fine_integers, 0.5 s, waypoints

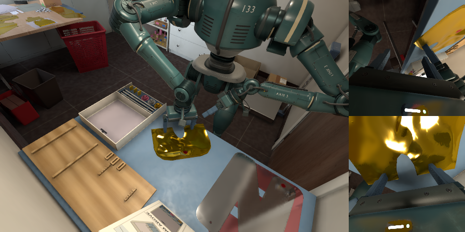R 382 -27 793, 0 0 -100, 63 -78 0, 110. L 255 63 822, 34 -56 -75, 85 -15 50, 85. Base. Camera 820 120 1371, -63 -25 -74, -45 89 8
38170,-2695,79306,-29640,-10406,-1,10993,25549,6256,82153,19646,14173,-680,8520,0,0,0

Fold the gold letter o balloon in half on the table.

36988,-4158,78908,-26708,-16587,53,11000,25627,6267,82130,19648,14179,-687,8520,27,33,-1
